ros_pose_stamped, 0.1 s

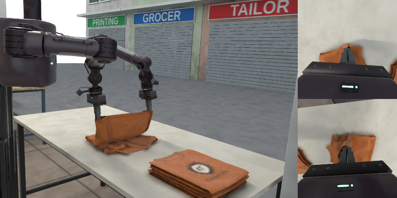R 332 121 179, 9 7 -99, -58 81 0, 3. L 626 333 179, 16 12 -98, 58 -81 -1, 2. Base. Camera 415 -1244 524, 13 98 -18, 99 -12 5
right_pose: {position: {x: 0.3320, y: 0.1213, z: 0.1789}, orientation: {x: -0.304, y: 0.951, z: 0.019, w: 0.053}}
right_gripper: {position: 0.0031}
left_pose: {position: {x: 0.6264, y: 0.3331, z: 0.1785}, orientation: {x: -0.947, y: -0.304, z: -0.095, w: 0.033}}
left_gripper: {position: 0.0022}
base: {forward: 0.0000, left: 0.0000, turn_left: 0.000}

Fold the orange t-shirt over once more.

right_pose: {position: {x: 0.3311, y: 0.1227, z: 0.1792}, orientation: {x: -0.304, y: 0.951, z: 0.018, w: 0.053}}
right_gripper: {position: 0.0000}
left_pose: {position: {x: 0.6254, y: 0.3346, z: 0.1786}, orientation: {x: -0.947, y: -0.304, z: -0.096, w: 0.032}}
left_gripper: {position: 0.0000}
base: {forward: -0.0235, left: 0.0339, turn_left: 0.000}
